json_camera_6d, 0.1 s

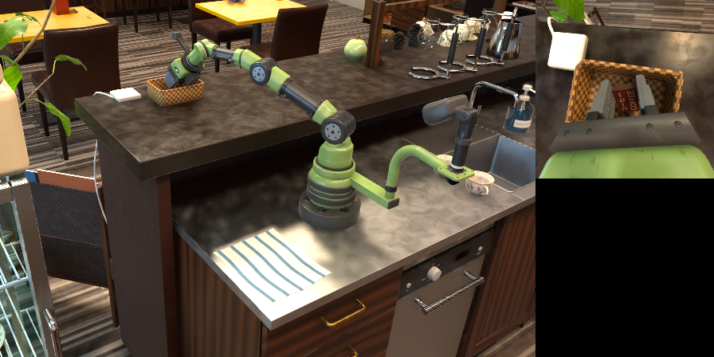R -292 -307 1747, -60 37 71, 61 -37 70, 35. Camera 1695, 4 -87 -49
{"arm": {"position": [-0.292, -0.307, 1.747], "rotation": [-0.519, -0.855, 0.003, 0.611, -0.368, 0.701], "gripper": 0.035}}

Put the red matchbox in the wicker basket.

{"arm": {"position": [-0.292, -0.307, 1.747], "rotation": [-0.519, -0.855, 0.003, 0.611, -0.368, 0.701], "gripper": 0.000}}
